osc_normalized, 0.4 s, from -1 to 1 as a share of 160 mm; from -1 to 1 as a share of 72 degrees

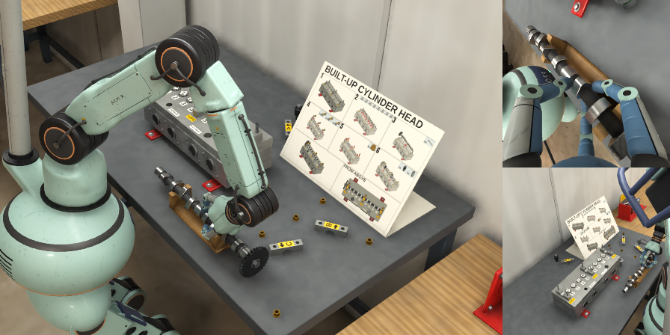R 189 -219 869, 0 70 -71, 0 -71 -70, 30, tips 0 -32 147, 16 10 147, -16 9 147. Base. Camera -476 -1208 1988, 49 61 -62, 79 -62 1

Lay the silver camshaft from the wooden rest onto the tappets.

[0.000, 0.000, 0.000, 0.000, 0.000, 0.000, 0.75, 0.000, 0.207, -0.105, -0.214, -0.133, -0.194, 0.211, -0.140, -0.190, 0.000, 0.000, 0.000]
